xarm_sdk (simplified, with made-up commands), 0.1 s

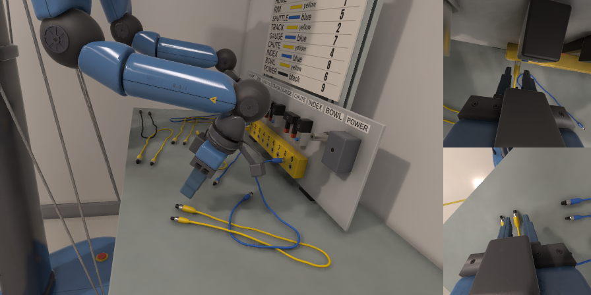R 342 -292 62, -36 23 -91, 54 84 0, 26. L 594 98 90, 43 -1 -90, -1 -100 0, 26. Base. Camera 241 -778 362, 28 88 -38, 96 -26 12
right.set_servo_cartesian([341.8, -291.8, 61.8, -180.0, -25.0, 147.6])
right.set_gripper_position(232)
left.set_servo_cartesian([594.3, 97.7, 89.8, 179.8, -25.5, -0.6])
left.set_gripper_position(232)
base.move(0.0, 0.0, 0.0)

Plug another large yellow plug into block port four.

right.set_servo_cartesian([341.1, -293.5, 61.5, -180.0, -25.1, 148.1])
left.set_servo_cartesian([566.3, 98.2, 101.5, 179.8, -25.5, -0.6])
base.move(0.1, 0.1, 0.0)
